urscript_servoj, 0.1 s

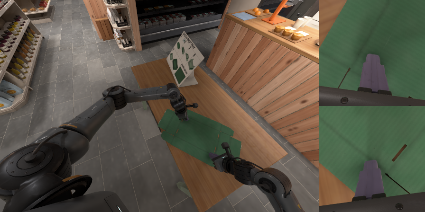R joints 52 44 -67 104 -64 -21 -109, 488 -122 20, 21 38 -90, 88 -47 1, 0. L joints 60 34 -70 80 -63 -16 -115, 592 126 20, 24 -35 -90, -84 -54 -1, 0. Torso joints 386. Base. Camera 214 47 706, 41 36 -84, 66 -75 0
servoj([0.9095, 0.7695, -1.1683, 1.8077, -1.1163, -0.3657, -1.9024]) # right
rq_move(255) # right
servoj([1.0556, 0.5915, -1.2163, 1.3990, -1.0975, -0.2785, -2.0015]) # left
rq_move(255) # left
set_torso([0.386])
set_base([0.000, 0.000, 0.0000])

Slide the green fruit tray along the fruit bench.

servoj([0.9007, 0.7779, -1.1746, 1.8152, -1.1197, -0.3669, -1.9037]) # right
rq_move(254) # right
servoj([1.0424, 0.5890, -1.2214, 1.4023, -1.0947, -0.2754, -1.9996]) # left
rq_move(252) # left
set_torso([0.385])
set_base([0.000, 0.000, 0.0001])
